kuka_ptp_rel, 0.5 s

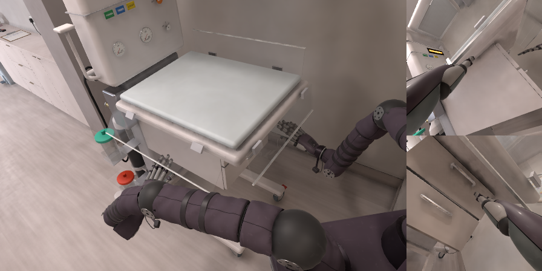R joints 8 87 -4 83 -47 -75 -6, 727 -43 675, 63 50 -59, 46 37 81, 32, tips 61 119 83, 27 160 110, 5 171 116, -18 161 111, -41 136 96. L joints 57 73 -10 48 90 93 -138, 560 534 737, 69 -45 -56, -47 30 -83, 29, tips 61 -119 83, 27 -157 113, 5 -168 118, -18 -161 111, -41 -134 100. Torso joints 520. Camera -196 342 1628, 76 1 -65, -10 -99 -13

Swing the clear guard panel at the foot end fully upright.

R: PTP_REL {A1 2.02, A2 -7.32, A3 -4.50, A4 13.31, A5 -3.17, A6 -8.35, A7 -1.95}
R: GRIP(31.8)
L: PTP_REL {A1 -0.07, A2 -11.93, A3 -2.67, A4 9.31, A5 -3.27, A6 0.14, A7 1.91}
L: GRIP(31.5)
L: SET_middle({middle_x -1.4, middle_y -2.4, middle_z -2.7})
